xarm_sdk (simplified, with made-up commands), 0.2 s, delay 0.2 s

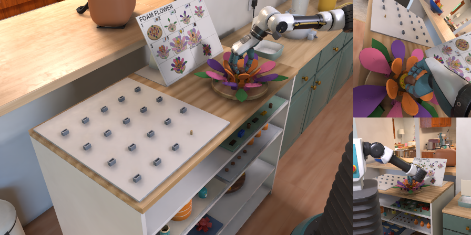R 447 -461 78, 0 0 -100, 99 16 -1, 23, tips 15 26 124, 23 65 125, 5 64 126, -10 40 60, -21 40 54. Base. Camera 796 781 774, -6 -80 -59, -100 8 -2
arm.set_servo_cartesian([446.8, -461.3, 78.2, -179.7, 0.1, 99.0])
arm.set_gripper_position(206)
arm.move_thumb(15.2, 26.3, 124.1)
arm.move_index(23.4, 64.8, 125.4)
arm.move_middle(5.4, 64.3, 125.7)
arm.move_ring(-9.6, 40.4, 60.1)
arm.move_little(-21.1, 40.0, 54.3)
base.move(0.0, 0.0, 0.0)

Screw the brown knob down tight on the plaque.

arm.set_servo_cartesian([446.8, -460.3, 77.7, -179.9, -0.2, 55.1])
arm.set_gripper_position(76)
arm.move_thumb(16.5, 45.8, 118.5)
arm.move_index(22.3, 55.6, 122.6)
arm.move_middle(5.5, 52.8, 121.6)
arm.move_ring(-9.6, 41.4, 57.1)
arm.move_little(-21.1, 41.0, 52.3)
base.move(-0.1, 0.0, 0.0)
